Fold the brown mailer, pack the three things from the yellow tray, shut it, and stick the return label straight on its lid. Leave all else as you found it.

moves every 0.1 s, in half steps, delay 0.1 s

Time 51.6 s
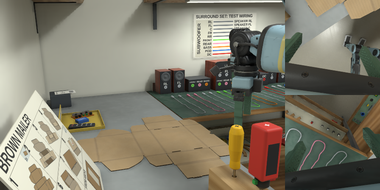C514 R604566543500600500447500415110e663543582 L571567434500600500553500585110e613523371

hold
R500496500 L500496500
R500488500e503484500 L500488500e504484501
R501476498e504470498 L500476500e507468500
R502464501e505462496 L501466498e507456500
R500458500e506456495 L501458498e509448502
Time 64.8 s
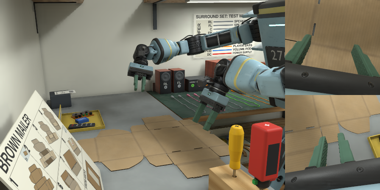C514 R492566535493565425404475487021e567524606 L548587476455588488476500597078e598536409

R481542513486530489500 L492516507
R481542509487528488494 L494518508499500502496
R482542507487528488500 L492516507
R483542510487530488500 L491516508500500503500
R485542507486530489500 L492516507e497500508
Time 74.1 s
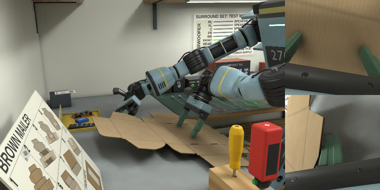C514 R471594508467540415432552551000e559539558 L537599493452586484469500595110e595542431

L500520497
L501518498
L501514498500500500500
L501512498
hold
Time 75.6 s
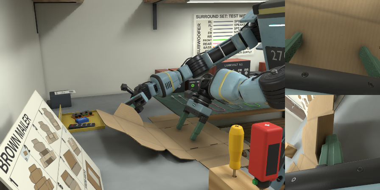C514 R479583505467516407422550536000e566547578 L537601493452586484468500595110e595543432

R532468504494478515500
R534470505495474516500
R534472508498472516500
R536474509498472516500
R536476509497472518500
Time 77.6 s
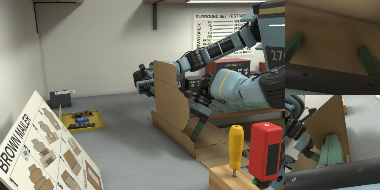C514 R515566515537512408407506464000e566541590 L537601493451586484468500595110e595543432

hold
R490502500500502503500
R480504500499504504500
R470508500499506504500
R464512501500510507500
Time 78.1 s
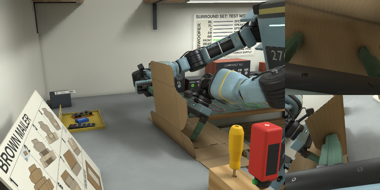C514 R512566516535513407406504466000e565541588 L537601493451586484468500595110e595543432

R462514497501512508500
R462516494501514506500
R464516491503516502500
R466520490504518501500
R466524490504518501500
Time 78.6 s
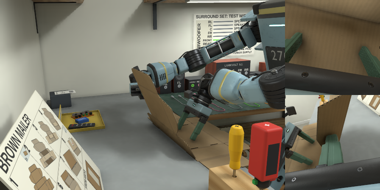C514 R502569514522515404403500478000e563541582 L537601493451586484468500595110e595543432

R466528490503518500500
R472524491502516501500
R480518493502512501500
R488512496
hold
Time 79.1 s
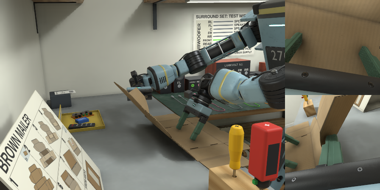C514 R495575512509517402400500491000e563542579 L537601493451586484468500595110e595543432

hold
hold
R496502495500502500500 L501512498499500502500
R490506490500506500500 L501512498498500506500
R485510484500508500500 L501512498498500509500
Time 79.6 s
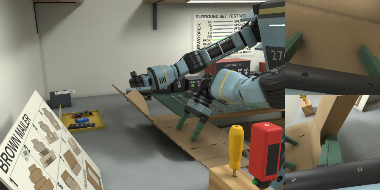C514 R494576512507517402400500493000e562542578 L537601493450585483468500595110e595543432

R481514479500510500500 L501512498496500512500
R481516476500512500500 L501512498495500514500e502502504
R482516477501512498500 L501512498495500514500
R483514475503510500500 L501512498495500514500
R485514474502510501500 L500512500496500512500
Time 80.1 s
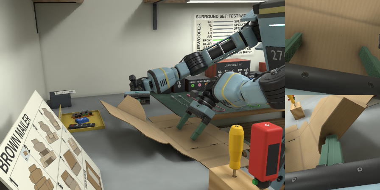C514 R489579506497517402400500503000e562543574 L537601493439576479468500595110e596544432

R490510470500508500500 L500512500496500512500
R499506467500506500500 L500512500495500514500
R509498474500500500500 L501512498497500510500
R519492487498494499500 L501512498498500506500
R530484497497486500500
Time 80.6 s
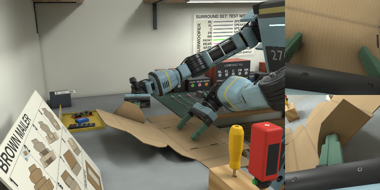C514 R489580500494518402400500506000e563545573 L537601493429567476468500595110e596546434

R538482506497480500500
R542484511497478500500
R541488512497478498500
R539490511497478498500
R540492510498478499500
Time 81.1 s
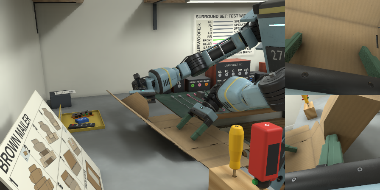C514 R500575502511515402401500488000e564545577 L537601493429566476468500595110e597546434

R543496509500478500500
R544500510500480500500
R544502510500480500500
R543504509502480501500
R538504508504486501500
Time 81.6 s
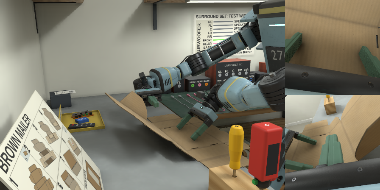C514 R512575505530515406405500469000e565545581 L537601493429566476468500595110e597546434

R537506510506492502500
R537510510508494503500
R537512510509494502500
R534514510508496503500
R533516512508498503500
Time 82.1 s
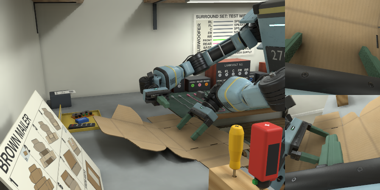C514 R522577508537522410407500462000e569546590 L537601493429566476468500595110e597546434

R524514511506500502500
R517512507504500501500
R508508503
hold
hold
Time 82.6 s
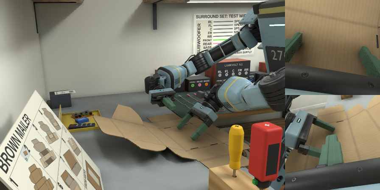C514 R528580510537526411407500462000e572546596 L537601493429566476468500595110e597546434

hold
L504512498
L507512500 B502500500
L513512502 B505500500
L516512502 B508500500
L520512503 B510500500
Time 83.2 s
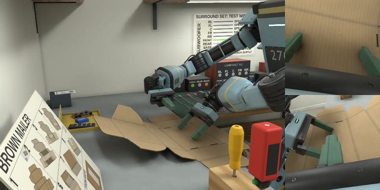C514 R526580509537526411407500462000e571546596 L538601493429566476468500595110e596546434

L525512503e503504500 B512500500
L528512506 B513500500
L528512506 B514500500
L530512507 B515500500
L530512507 B515500500
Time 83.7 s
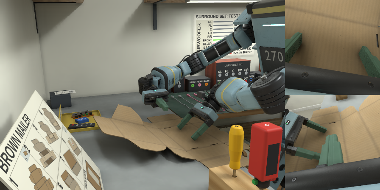C514 R520580507537526411407500462000e565546594 L538601493429566476468500595110e590547432

L528512506 B514500500
L526512505 B512500500
L525512503 B511500500
L522512504e502504501 B509500500
L516512502 B507500500
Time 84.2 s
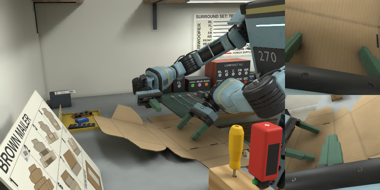C514 R513580505537526411408500462000e558546592 L538601493429566476468500595110e584550431

L510512500 B505500500
L506512499
hold
hold
R493502517500502500500 L503494500500500500500
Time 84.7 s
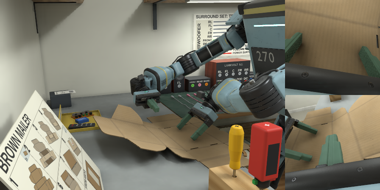C514 R511580505537526411408500462000e556546592 L537601493429566476468500595110e582549431

R482502534500504500500 L504486498500498500500
R469500552500508500500 L508482499500496500500
R461500560500510500500 L519484501500496500500
R457504555500510500500 L527492507
R456506542500510500500 L528500509501498498500
